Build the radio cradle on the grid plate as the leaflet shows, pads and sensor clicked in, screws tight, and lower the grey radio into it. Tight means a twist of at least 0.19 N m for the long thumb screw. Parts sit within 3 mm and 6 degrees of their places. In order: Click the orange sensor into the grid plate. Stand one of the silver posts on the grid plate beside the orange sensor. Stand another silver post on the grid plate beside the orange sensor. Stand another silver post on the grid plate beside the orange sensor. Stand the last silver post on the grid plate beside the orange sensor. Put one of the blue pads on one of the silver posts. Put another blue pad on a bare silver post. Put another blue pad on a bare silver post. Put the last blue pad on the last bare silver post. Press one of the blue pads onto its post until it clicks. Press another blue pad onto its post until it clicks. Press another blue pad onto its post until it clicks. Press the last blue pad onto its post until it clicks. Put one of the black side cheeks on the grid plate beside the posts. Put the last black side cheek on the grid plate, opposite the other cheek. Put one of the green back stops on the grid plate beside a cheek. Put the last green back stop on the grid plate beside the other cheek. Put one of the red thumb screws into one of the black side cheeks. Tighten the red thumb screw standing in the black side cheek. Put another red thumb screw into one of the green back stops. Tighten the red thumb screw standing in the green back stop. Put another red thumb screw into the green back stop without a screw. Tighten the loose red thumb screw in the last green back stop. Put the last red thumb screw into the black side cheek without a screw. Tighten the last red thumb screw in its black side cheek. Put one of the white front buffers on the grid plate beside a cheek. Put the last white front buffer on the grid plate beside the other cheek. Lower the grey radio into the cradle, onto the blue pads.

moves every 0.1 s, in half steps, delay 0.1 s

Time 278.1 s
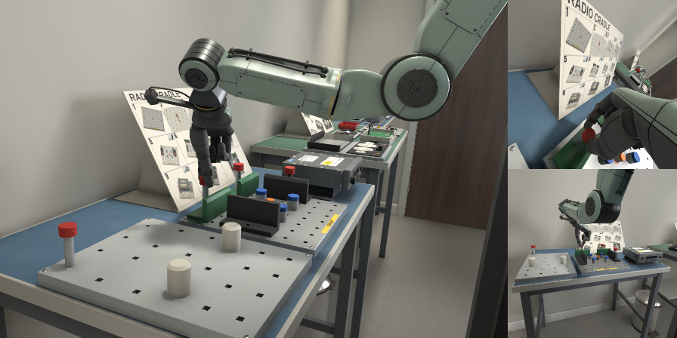C514 R478557462502600499508500600006t510538649i530571650m508554583r487550574e563504416

Rt513517495i495486495
Rt511518495
Rt504499500i497501500
Rt502496500i499504500
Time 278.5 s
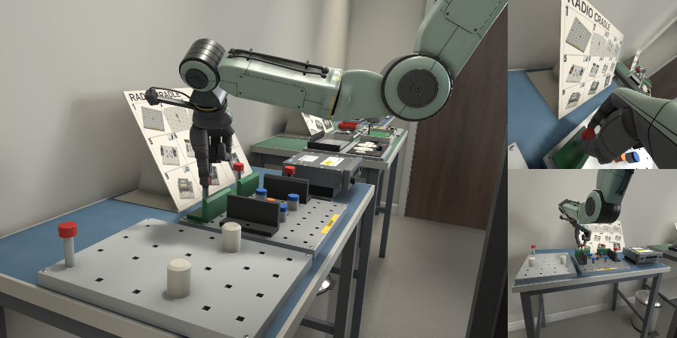C514 R478557462502600499508500600010t520535649i521574650m508554583r487550574e563504416

Rt500496499i500504499
Rt495498499i505502499
Rt488502500i512499500
Rt484507500i516494500
